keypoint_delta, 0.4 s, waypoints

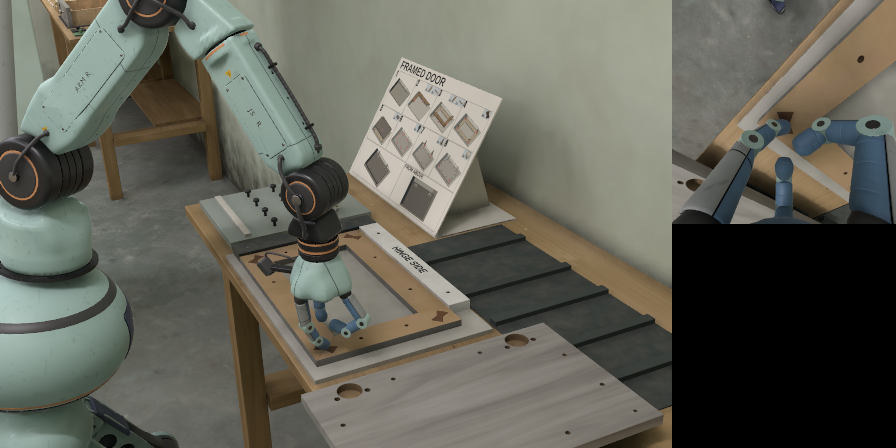R -55 680 1072, -1 100 1, 79 0 61, 9, tips 0 0 147, 16 9 108, -16 9 108. Base. Camera 699, -2 41 91, 100 5 0

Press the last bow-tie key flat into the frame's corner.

R494489513496500498503500504t500496502i500500500m500500500 B500500500
